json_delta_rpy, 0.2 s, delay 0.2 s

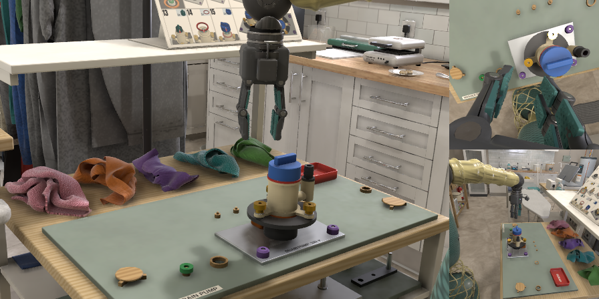R 618 -160 251, -1 1 -100, -68 -74 0, 44. Camera -42 660 533, 64 -71 -30, -73 -68 3

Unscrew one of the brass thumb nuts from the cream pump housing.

{"arm": {"position": {"x": 13.8, "y": -42.5, "z": -5.3}, "rotation": {"roll": 0.3, "pitch": -0.4, "yaw": -4.7}, "grip": 0.34}}
